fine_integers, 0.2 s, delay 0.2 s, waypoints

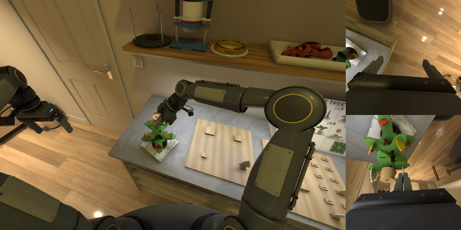R 470 63 1107, -4 57 -82, -100 -6 0, 2. L 400 464 1163, 0 0 -100, 0 100 0, 110. Base. Camera 54 -1 1585, 70 -2 -71, -3 -100 0
46953,6320,110742,-19392,18208,6148,230,40002,46411,116296,-1,-31396,2,11000,0,0,0

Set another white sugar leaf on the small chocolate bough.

46873,6306,110523,-19346,18254,6231,491,40018,46384,116303,-1,-31406,-11,11000,-11,-26,0
